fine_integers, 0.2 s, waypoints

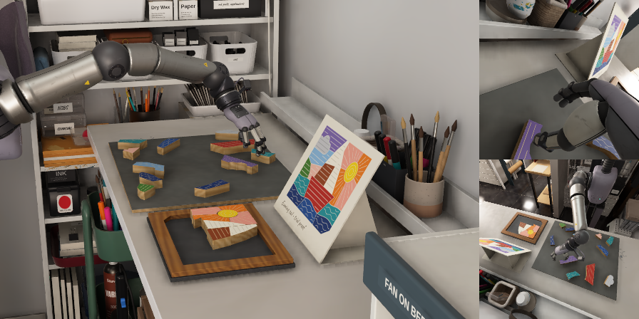R 676 -134 78, 19 7 -98, 28 -96 -1, 52, tips 13 7 105, 20 72 105, 6 72 105, -9 34 55. Base. Camera 120 -1904 675, 27 91 -32, 96 -28 0
67620,-13357,7756,-30559,-4407,-3159,5243,1255,684,10468,1996,7165,10520,560,7210,10516,-857,3382,5513,0,0,0

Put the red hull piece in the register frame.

67622,-12849,7824,-30566,-4369,-3202,5265,1267,660,10466,1993,7184,10520,556,7229,10519,-858,3414,5524,135,8381,0
